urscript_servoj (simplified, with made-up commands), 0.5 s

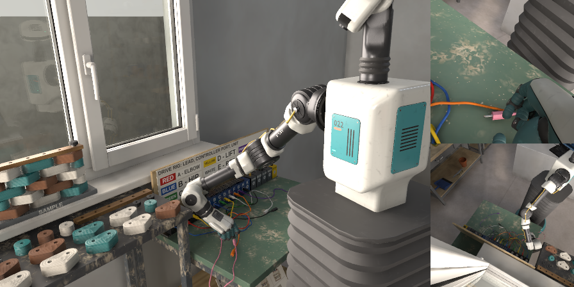R joints -7 49 59 -119 103 32, 154 -477 27, -22 -16 -96, -61 80 0, 11, tips 18 29 106, 17 66 108, 6 44 74, -10 40 66, -21 39 59. Torso joints 384. Base. Camera 689 579 783, -41 -86 -30, -90 44 -4
servoj([-0.1135, 0.8603, 1.0279, -2.0687, 1.7998, 0.5521])
rq_move(226)
set_thumb([0.018, 0.029, 0.106])
set_index([0.017, 0.066, 0.108])
set_middle([0.006, 0.044, 0.074])
set_ring([-0.010, 0.040, 0.066])
set_little([-0.021, 0.039, 0.059])
set_torso([0.384])
set_base([0.000, 0.000, 0.0000])

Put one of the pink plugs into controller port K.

servoj([-0.0963, 0.8415, 0.9869, -2.0977, 1.7873, 0.5305])
set_thumb([0.018, 0.028, 0.107])
set_middle([0.006, 0.044, 0.075])
set_little([-0.021, 0.039, 0.060])
